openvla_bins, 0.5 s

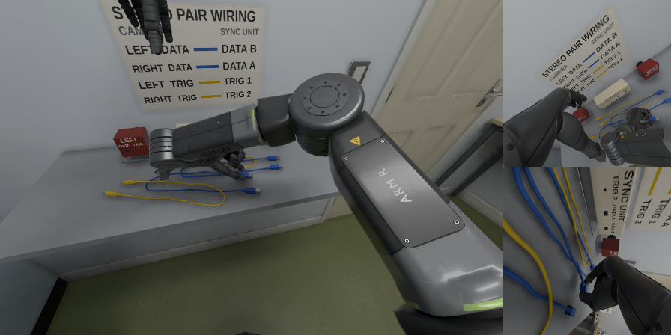R -28 18 534, 72 59 37, 14 -64 75, 2, tips 14 34 124, 16 60 126, 6 44 70, -10 40 62, -21 40 56. L -143 -203 286, -2 76 65, 25 64 -73, 96, tips 15 12 123, 21 -106 124, 4 -106 125, -13 -107 122, -28 -104 102. Base. Camera 395, 3 -75 -66

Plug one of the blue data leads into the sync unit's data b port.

127 122 124 128 128 128 0 128 126 129 128 130 129 128 128 125 128 128 126 127 128 126 128 128 128 128 128 128 255 128 128 128 128 128 128 128 128 128 128 128 128 128 128 128 128 128 128
